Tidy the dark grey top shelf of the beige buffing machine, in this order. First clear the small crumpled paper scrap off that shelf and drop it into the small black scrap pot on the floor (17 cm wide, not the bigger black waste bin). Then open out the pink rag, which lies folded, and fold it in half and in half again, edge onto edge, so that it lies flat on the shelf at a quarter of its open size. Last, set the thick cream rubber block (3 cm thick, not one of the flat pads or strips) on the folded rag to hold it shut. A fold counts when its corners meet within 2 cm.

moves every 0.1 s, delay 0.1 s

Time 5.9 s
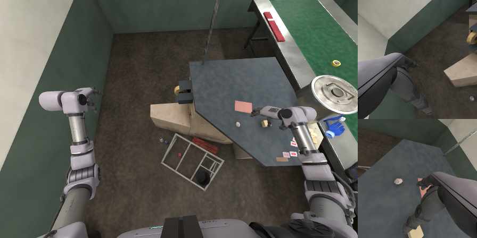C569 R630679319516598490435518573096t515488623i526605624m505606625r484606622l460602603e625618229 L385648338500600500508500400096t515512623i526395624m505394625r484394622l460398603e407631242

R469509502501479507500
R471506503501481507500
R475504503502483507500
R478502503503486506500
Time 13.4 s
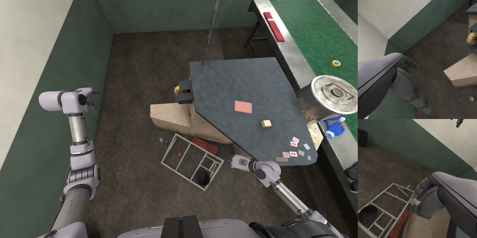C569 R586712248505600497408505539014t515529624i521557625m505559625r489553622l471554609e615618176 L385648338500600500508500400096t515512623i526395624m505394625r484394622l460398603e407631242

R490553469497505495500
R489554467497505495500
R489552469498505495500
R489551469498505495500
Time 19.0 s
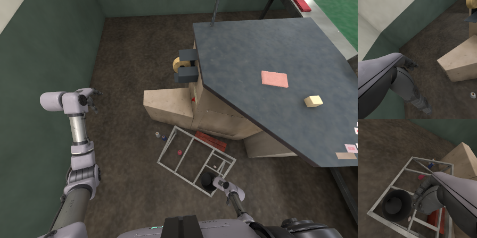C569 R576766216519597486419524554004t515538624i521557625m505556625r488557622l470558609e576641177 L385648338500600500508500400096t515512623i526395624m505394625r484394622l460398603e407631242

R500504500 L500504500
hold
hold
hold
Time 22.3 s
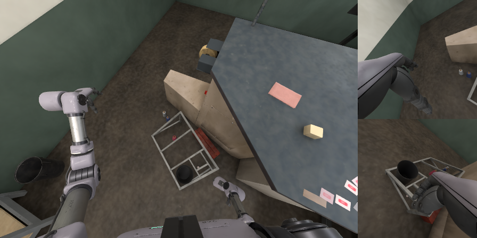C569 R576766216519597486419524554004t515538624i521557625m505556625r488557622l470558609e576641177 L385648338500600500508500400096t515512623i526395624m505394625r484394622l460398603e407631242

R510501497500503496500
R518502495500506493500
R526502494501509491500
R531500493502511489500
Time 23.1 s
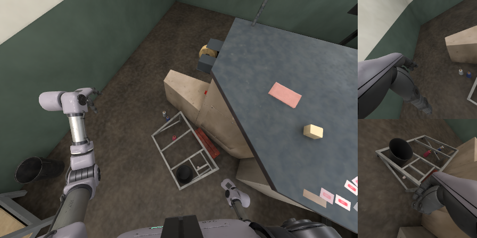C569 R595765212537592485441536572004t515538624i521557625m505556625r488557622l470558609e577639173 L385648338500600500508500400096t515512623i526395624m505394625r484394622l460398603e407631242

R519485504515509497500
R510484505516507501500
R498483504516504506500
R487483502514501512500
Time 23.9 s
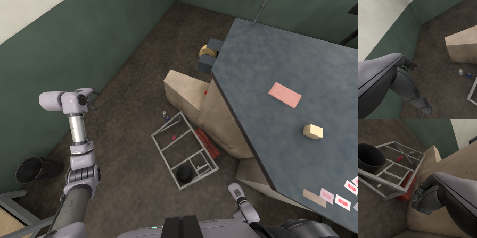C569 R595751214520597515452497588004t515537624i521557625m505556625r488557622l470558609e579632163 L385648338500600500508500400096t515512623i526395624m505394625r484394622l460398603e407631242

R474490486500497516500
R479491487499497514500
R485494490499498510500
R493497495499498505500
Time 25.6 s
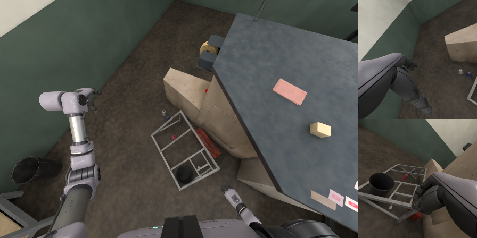C569 R580746207491599515450483585004t515537624i521557625m505556625r488557622l470558609e580630160 L385648338500600500508500400096t515512623i526395624m505394625r484394622l460398603e407631242

R500525499e498525504 L500526500e501522499
R500524500e499524503 L500525500e501522499
R500522500e500522502 L500522500e500521499
R500520500e500520500 L500519500e500520500
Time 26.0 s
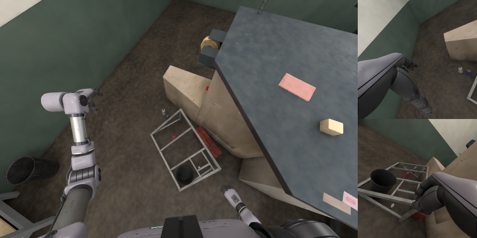C569 R580748207491599515450483585004t515537624i521557625m505556625r488557622l470558609e580631162 L385650338500600500508500400096t515512623i526395624m505394625r484394622l460398603e407632241

R500519500e500519499 L500519500e500520500
R500520500e500520499 L500520500e500521500
R500521500e500521500 L500521500e500521500
R500521500e500521501 L500521500e500521500
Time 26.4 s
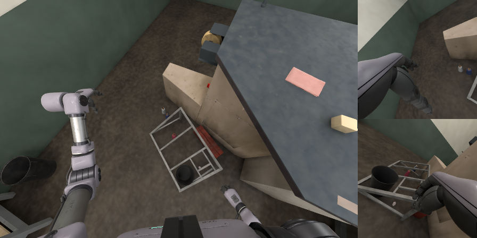C569 R580748207491599515450483585004t515537624i521557625m505556625r488557622l470558609e580631162 L385650338500600500508500400096t515512623i526395624m505394625r484394622l460398603e407632241

R500520500e500520500 L500520500e500520500
R500519500e500519499 L500519500e500520500
R500519500e500519499 L500519500e500520500
R500519500e500519499 L500519500e500520500
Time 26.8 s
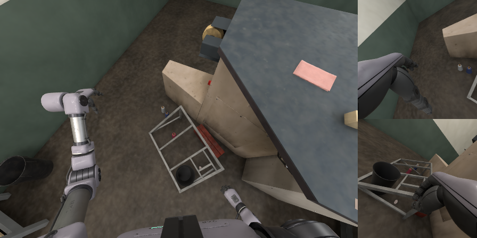C569 R580748207491599515450483585004t515537624i521557625m505556625r488557622l470558609e580631162 L385650338500600500508500400096t515512623i526395624m505394625r484394622l460398603e407632241

R500521500e500521501 L500521500e500520500
R500521500e500521501 L500521500e500521500
R500520501e500521500 L500521500e500521500
R500519500e500519499 L500519500e500520500
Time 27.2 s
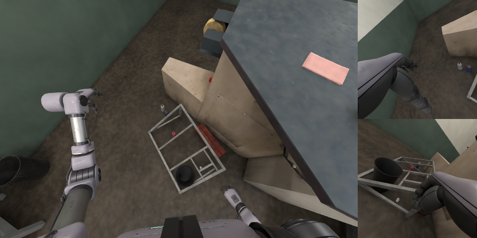C569 R580748207491598515450483585004t515537624i521557625m505556625r488557622l470558609e580631162 L385650337500600500508500400096t515512623i526395624m505394625r484394622l460398603e407632241

R500520500e500521500 L500520500e500521500
R500520500e500521500 L500520500e500521500
R500520500e500520500 L500520500e500520500
R500519500e500520500 L500519500e500520500
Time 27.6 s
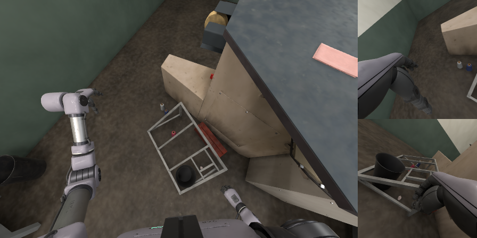C569 R580748207491599515450483585004t515537624i521557625m505556625r488557622l470558609e580632162 L385649338500600500508500400096t515512623i526395624m505394625r484394622l460398603e407633241

R500519500e500519499 L500519500e500520500
R500521500e500522500 L500521500e500521500
R500520500e500521500 L500520500e500521500
R500521500e500521501 L500521500e500521500
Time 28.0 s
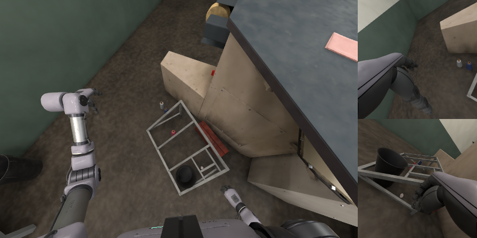C569 R580748207491599515450483585004t515537624i521557625m505556625r488557622l470558609e580631162 L385649338500600500508500400096t515512623i526395624m505394625r484394622l460398603e407632241

R500522500e500522501 L500522500e500521500
R500521500e500522501 L500522500e500521500
R500519500e500519499 L500519500e500520500
R500519500e500519499 L500518500e500520500
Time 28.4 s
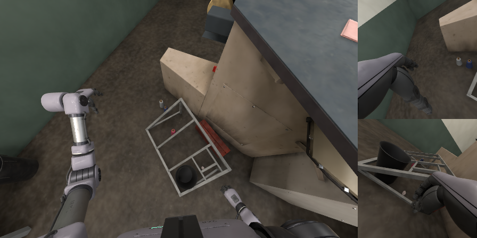C569 R580748207491598515450483585004t515537624i521557625m505556625r488557622l470558609e580631162 L385650338500600500508500400096t515512623i526395624m505394625r484394622l460398603e407632241

R500520500e500521500 L500520500e500520500
R500521500e500521500 L500521500e500521500
R500520500e500521500 L500521500e500521500
R500521500e500521501 L500521500e500521500
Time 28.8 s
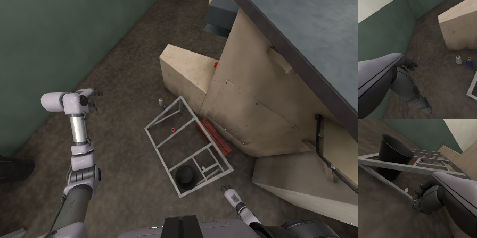C569 R580748207491599515450483585004t515537624i521557625m505556625r488557622l470558609e580631162 L385649337500600500508500400096t515512623i526395624m505394625r484394622l460398603e407632241

R500521500e500521501 L500521500e500521500
R500521500e500521500 L500520500e500521500
R500520500e500520499 L500520500e500521500
R500519500e501519498 L500519500e500521500
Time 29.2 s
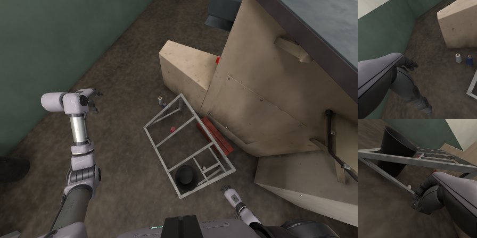C569 R580748207491599515450483585004t515537624i521557625m505556625r488557622l470558609e580631162 L385649338500600500508500400096t515512623i526395624m505394625r484394622l460398603e407632241

R500515500e502516496 L500516500e499519501
R500513500e502514495 L500513500e499517502
R501510499e501510497 L500510500e499512501
R501506500e500507500 L500506500e500506500
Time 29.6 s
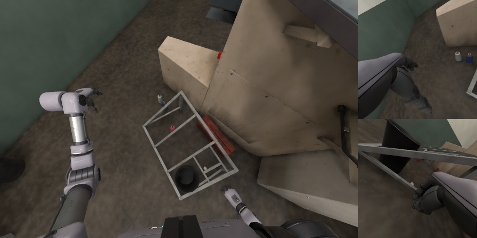C569 R580746207491599515450483585004t515537624i521557625m505556625r488557622l470558609e580629160 L385648338500600500508500400096t515512623i526395624m505394625r484394622l460398603e407631242

R500503500
hold
hold
hold
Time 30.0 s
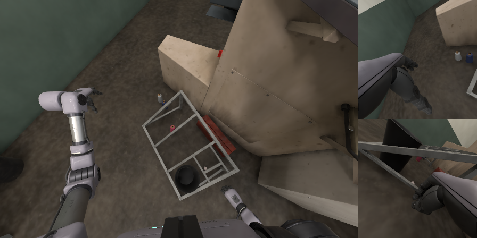C569 R580746207491599515450483585004t515537624i521557625m505556625r488557622l470558609e580629160 L385648338500600500508500400096t515512623i526395624m505394625r484394622l460398603e407631242

hold
Rt500498501i500503501
Rt499483503i502522502m500511502r500504501l500501500
Rt499457500i505549496m500538500r498524502l497512501
Rt500440490i507564483m500562489r495552495l493534497
Rt501446484i506553478m500562480r494563485l488556482
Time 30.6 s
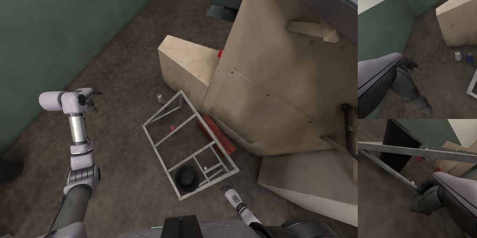C569 R580746207491599515450483585037t515521627i523578627m505569627r488563623l469560610e580629160 L385648338500600500508500400096t515512623i526395624m505394625r484394622l460398603e407631242

Rt501464483m500539482r495552479l489551476
Rt500482488i501512491r497528484l492534476
Rm500507494l497513487
Rt500495496r500504496l499506493
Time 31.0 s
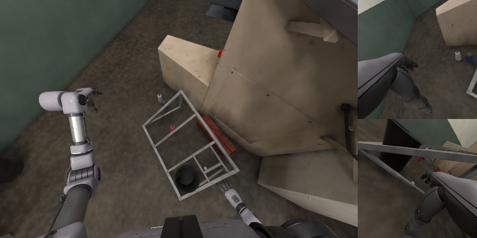C569 R580746207491599515450483585096t515467612i529630606m505629609r482629606l456620589e580629160 L385648338500600500508500400096t515512623i526395624m505394625r484394622l460398603e407631242

Rt500498497i500501499
Rt500499498
Rm500501500
R497502505t500501500i500497503m500497503r500497503l501496505
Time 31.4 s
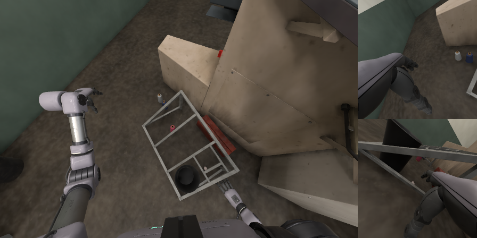C569 R580746207491599515450483585096t515463607i529632604m505633605r481633602l455624583e580629160 L385648338500600500508500400096t515512623i526395624m505394625r484394622l460398603e407631242

R492505513499501500500t500505503i499493506m500494506r501493506l501495506
R487508520t500506504i499490509m500490509r501490509l501495506
R485509524499500499500t500505504i499495504m500495504r500496504l501496504
R485509524499500499500t500504506i500496504m500495504r500496504
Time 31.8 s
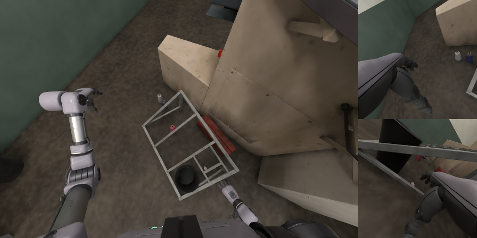C569 R577749213492599514451484585096t515468610i528625611m505626612r482625609l457618591e578632163 L385648337500600500508500400096t515512623i526395624m505394625r484394622l460398603e407631242

R486509523498500499500t500503504i500499500m500499500r500497502
R486510522497500499500t500505502i500497502m500498501l500501499
R486510522497500499500t500499499m500498501
R486511523497500498500t500502501i500500501m500500501
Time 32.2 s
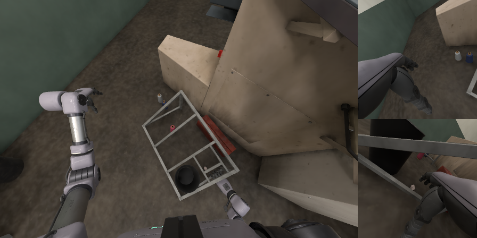C569 R570753223493599510450488586096t515472615i528622613m505623614r482622611l458614594e575636168 L385648337500600500508500400096t515512623i526395624m505394625r484394622l460398603e407631242

R486512522496500497500t499505504i500498501m500499501
R486516521495500497500t500499500i500501500m500500501
R489519516494500497500t500499500i500499501
R493521512494500497500t500496498
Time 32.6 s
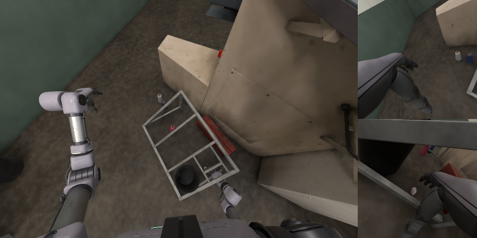C569 R564760233498600503450497586096t515473616i528621614m505622615r482622612l458614594e570643178 L385648338500600500508500400096t515512623i526395624m505394625r484394622l460398603e407631242

R496521508495500497500m500499500
R498516504496500498500
R499508501498500499500
hold
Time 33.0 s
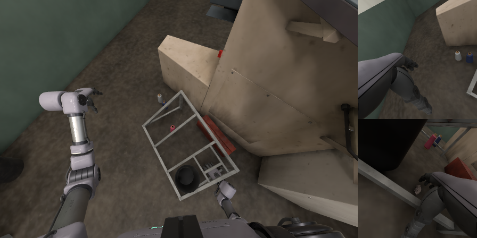C569 R563767235501600497450503587096t515472616i528621615m505622615r482622612l457615594e567646185 L385648338500600500508500400096t515512623i526395624m505394625r484394622l460398603e407631241

hold
hold
R500501501
R500503502
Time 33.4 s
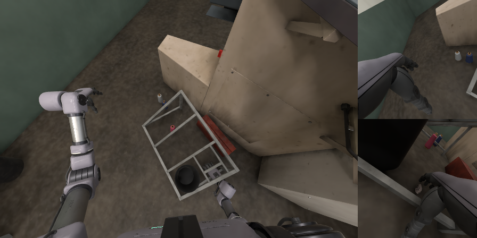C569 R563767235501600497450503586096t515472616i528621615m505621615r482622612l457615594e567646186 L385648337500600500508500400096t515512623i526395624m505394625r484394622l460398603e407631242

R499505502
R499506501
R499505500
R499504500
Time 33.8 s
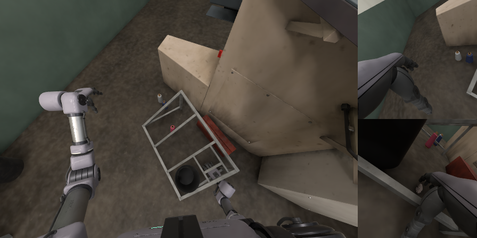C569 R563769235501600497450503586096t515472616i528621615m505621615r482622612l457615594e566648190 L385648338500600500508500400096t515512623i526395624m505394625r484394622l460398603e407631242

R500504500
R500504500
R500503500
R500503500
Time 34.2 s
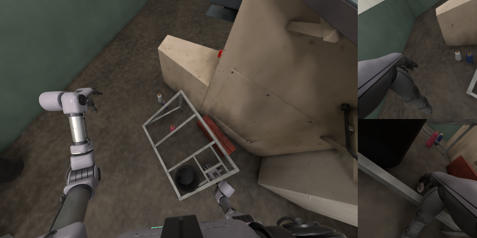C569 R563771235501600497450503586096t515472616i528621615m505621615r482622612l457615594e565648192 L385648338500600500508500400096t515512623i526395624m505394625r484394622l460398603e407631242

R500504500
R500504500
R500503500
R500500500
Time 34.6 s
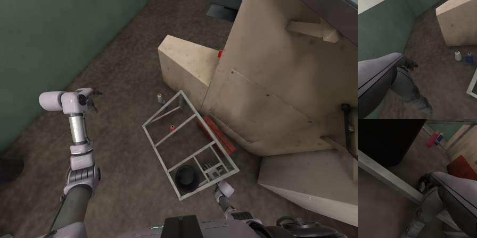C569 R563772235501600498450503586096t515472616i528620615m505622615r482622612l457615594e565649194 L385648337500600500508500400096t515512623i526395624m505394625r484394622l460398603e407631242

Rm500500501
hold
R500500500
hold
hold
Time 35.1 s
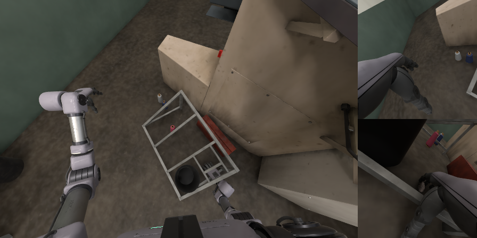C569 R563772235501600497450503586096t515472616i528620615m505622615r482622612l457615594e565649194 L385648338500600500508500400096t515512623i526395624m505394625r484394622l460398603e407631242

R500499500
hold
hold
hold
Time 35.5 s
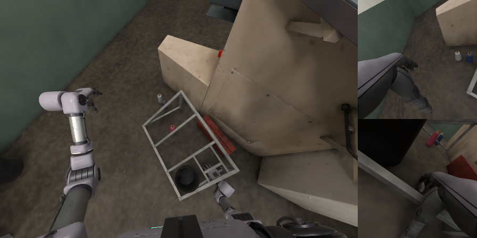C569 R563772235501600497450503586096t515472616i528620615m505622615r482622612l457615594e565649193 L385648338500600500508500400096t515512623i526395624m505394625r484394622l460398603e407631242

R500499501t500502501r500498502l500499501
R501497501500500499500t500503501i500498501m500499500r501495504l501497503
R502497499t500501500m500499501r500500501l500498501
R503498497t500504501i499495504m500495504r500498502l501496503
R504498497t500505501r500496503
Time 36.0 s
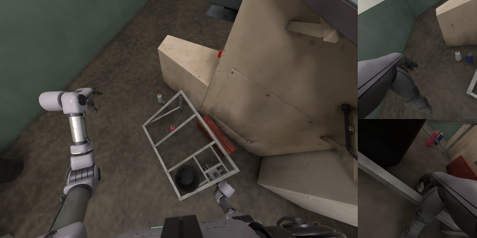C569 R564771235502600497450504586096t515474617i527619616m505621616r483619614l458612596e565648192 L385648338500600500508500400096t515512623i526395624m505394625r484394622l460398603e407631242

R504498497t500506502i499496503m500495504r501494504l501497502
R505498497t500505502i499494503m500494503r501494504
R505498497i500497501m500499500r501494503l500499501
R505498496t500506502i500496502m500498500l500499500
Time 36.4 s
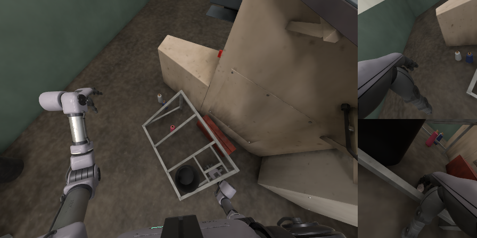C569 R566770234502600497450504586096t515480619i527613620m505614621r483613618l460605601e567648190 L385648338500600500508500400096t515512623i526395624m505394625r484394622l460398603e407631242

R505498496t500501501m500498502l500499501
R506498496499500500500t500503502i500497502m500496503r500496502l500498501
R506498496498500499500i500497502m500495503r500496502l501497502
R505498496t500504503i500497503m500494503r500496502
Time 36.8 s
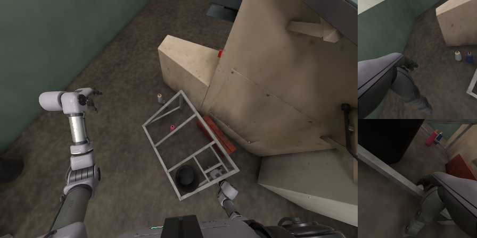C569 R568769232502600496450505586096t515483621i526610622m505612623r484608620l460603602e568647188 L385648338500600500508500400096t515512623i526395624m505394625r484394622l460398603e407631242

R505498496498500499500t500504502i500496502m500495502r500496501l501497502
R505499496498500499500t500504502i499494503m500495502r500496500
R505499497498500499500t500506502i499493502m500495501r500495500
R504499497i500495500m500496500r500496500l500498501
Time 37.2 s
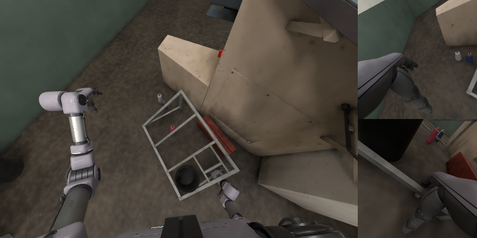C569 R570768230504600493450508586096t515488623i526602625m505605625r484602622l461600604e570646186 L385648338500600500508500400096t515512623i526395624m505394625r484394622l460398603e407631242

R504499498499500499500i500495500m500495500r500496500l501497502
R504499498498500499500t500504501i500496500m500495500r500496500
R503499498498500499500t500505500i500496500m500495500r500495500l501496502
R502499499498500499500m500495500l501497501
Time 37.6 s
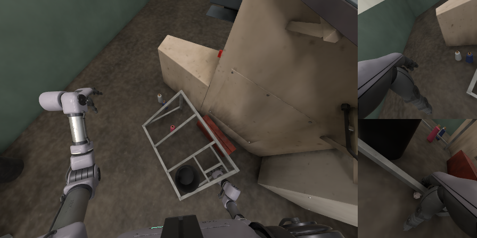C569 R572768229506599491450511586090t516493625i525597625m505599625r485598622l462596606e571645185 L385648338500600500508500400096t515512623i526395624m505394625r484394622l460398603e407631242

R501499500498500499500t499504500i500496500m500495500r500496500l501497501
R501499500498500499500t499504500i500497500m500495500r500496500l501497501
R501499500498500499500t500505500i500496500m500495500r500495500
R501499501498500499500t500504500i500496500m500495500l501497501
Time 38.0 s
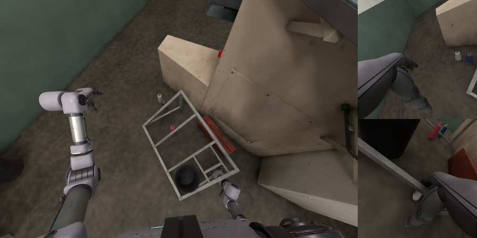C569 R572768229507599488450514586079t515499625i525593625m505593625r485593622l462592608e572645184 L385648338500600500508500400096t515512623i526395624m505394625r484394622l460398603e407631242

R500500501498500499500t500504500i500495500m500495500r500496500l501496502
R500500501499500499500t500504500m500496500r500496500l501496501
R501500502499500499500t500504500i500496500m500496500r500495500l501496501
R501500501498500499500t500504500i500496500m500496500l501496500
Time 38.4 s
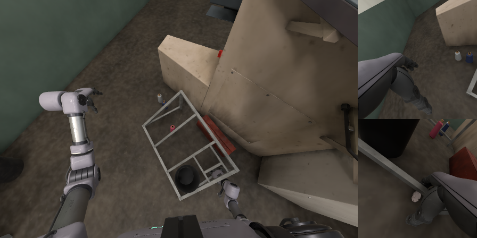C569 R573767229509599485451517585069t515504625i524588625m505588625r486588622l463587609e573645184 L385648338500600500508500400096t515512623i526395624m505394625r484394622l460398603e407631242

R501500501498500499500t500504500i500495500m500495500r500496500l501496500
R501500501498500499500t500504500m500496500r500497500l501497500
R500500501498500499500t500504500i500496500m500496500r500496500l501497500
R500500501498500499500t500504500i500496500m500496500r500496500l501497500
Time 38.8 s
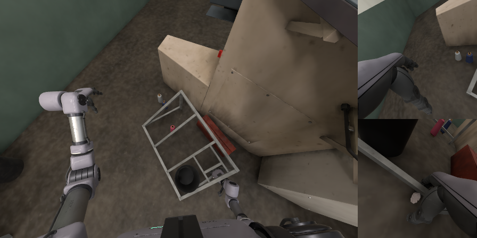C569 R573767229510598482451521585059t515508625i524583625m505583625r486583622l464583609e574645185 L385648338500600500508500400096t515512623i526395624m505394625r484394622l460398603e407631242

R500500500498500499500t500504500i500495500m500495500r500495500l501496500
R501500500498500499500t500504500r500496500l501496500
Rt500504500
R500500501499500499500t500504500i500499500
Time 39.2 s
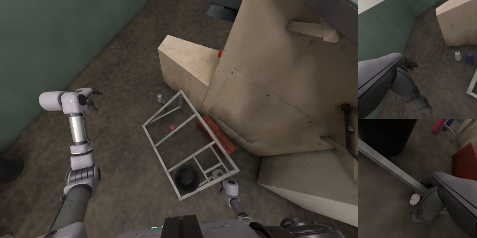C569 R573767229512597480451524584050t515513625i523578625m505578625r486578622l465578609e575645185 L385648338500600500508500400096t515512623i526395624m505394625r484394622l460398603e407631242

Ri500498500m500499500
Rt500508499i500495499m500497499
Rt499500500i500499500m500499500
Rt499500500i500501500m500501500
